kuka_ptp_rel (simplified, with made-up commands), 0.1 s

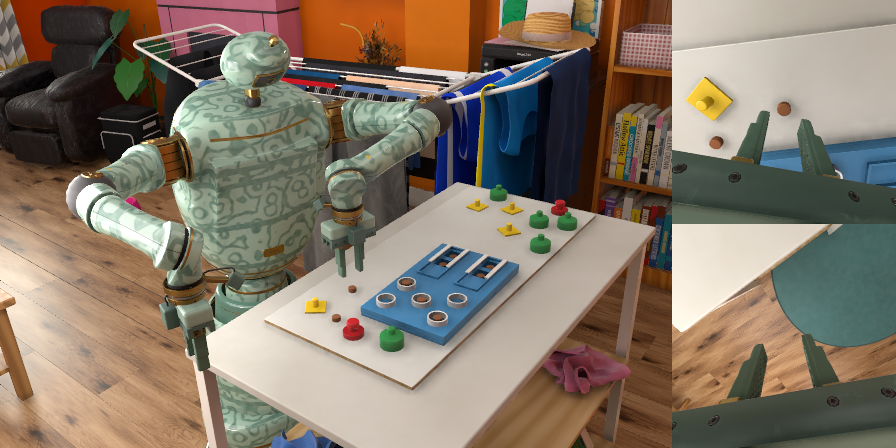R joints 119 43 -108 65 -110 104 -102, 642 -360 106, 0 0 -100, 100 -1 0, 41. L joints 119 19 -106 105 126 -90 110, 480 45 69, 0 0 -100, -1 100 0, 33. Torso joints 185. Base. Camera 1589 -588 786, -79 43 -43, 50 86 -6

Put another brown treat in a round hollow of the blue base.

R: PTP_REL {A1 0.04, A2 0.04, A3 0.00, A4 0.10, A5 -0.02, A6 0.01, A7 0.05}
L: PTP_REL {A1 -1.52, A2 0.44, A3 -0.42, A4 0.33, A5 -2.45, A6 1.27, A7 -0.18}
